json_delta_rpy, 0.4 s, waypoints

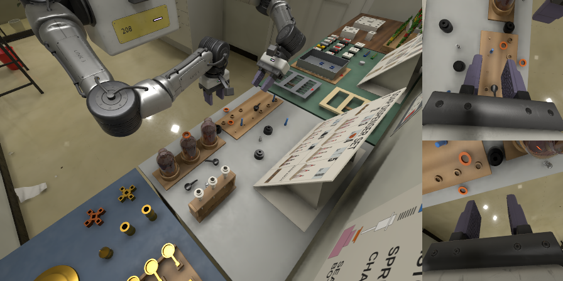R 371 62 151, -2 0 -100, -11 -99 0, 42. L 470 201 182, -5 -70 -71, -100 7 0, 32. Base. Camera 789 -329 608, -47 41 -78, 69 73 -3

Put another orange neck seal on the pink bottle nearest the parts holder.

{"right": {"position": {"x": -33.5, "y": 95.0, "z": -97.2}, "rotation": {"roll": -0.1, "pitch": -1.2, "yaw": 5.9}}, "left": {"position": {"x": -0.2, "y": 0.0, "z": -0.5}}}
